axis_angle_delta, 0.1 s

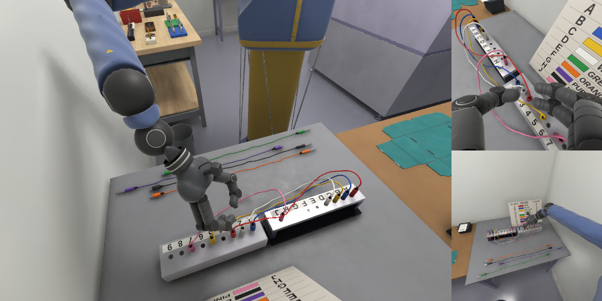R 929 -92 171, 15 62 -77, 98 -21 3, 23, tips 0 -23 158, 15 22 160, -15 22 160. Base. Camera 1154 -40 652, -66 -17 -73, -19 98 -5

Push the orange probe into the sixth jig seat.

position: -2.7 1.5 0.8; rotation: -0.23 -0.43 0.88 12.0; gripper: 2.0; thumb: 0.0 0.2 -0.1; index: 0.0 -0.2 -0.1; middle: 0.0 -0.2 -0.1
base: 0.0 0.0 0.0
